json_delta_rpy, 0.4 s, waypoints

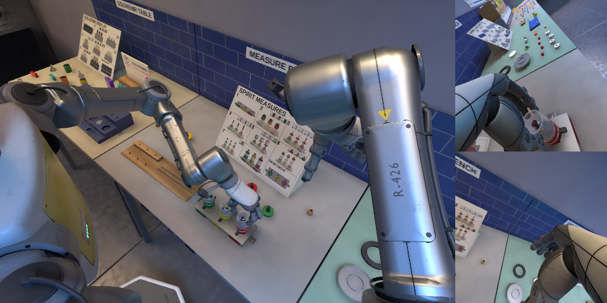R 600 -207 500, 0 0 -100, 100 0 0, 104, tips 9 -10 133, 25 112 135, 7 113 135, -11 113 131. L 526 -44 109, 1 1 -100, -57 82 0, 33, tips 14 -24 134, 26 -74 136, 7 -73 135, -11 -45 62. Base. Camera 250 -416 892, 35 60 -72, 87 -49 1

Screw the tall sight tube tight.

{"right": {"position": {"x": 0.7, "y": -0.6, "z": 0.3}, "thumb": {"thumb_x": 0.0, "thumb_y": 0.1, "thumb_z": 0.0}}, "left": {"position": {"x": 1.0, "y": 1.7, "z": 0.0}, "rotation": {"roll": -0.4, "pitch": 0.8, "yaw": -35.9}, "grip": 0.18, "thumb": {"thumb_x": 2.0, "thumb_y": -23.3, "thumb_z": -5.9}, "index": {"index_x": -2.0, "index_y": 13.4, "index_z": -3.7}, "middle": {"middle_x": -0.1, "middle_y": 9.5, "middle_z": -2.9}, "ring": {"ring_x": 0.0, "ring_y": -0.2, "ring_z": -1.0}}, "base": {"forward": -0.2, "left": -0.4, "turn_left": 0.0}}
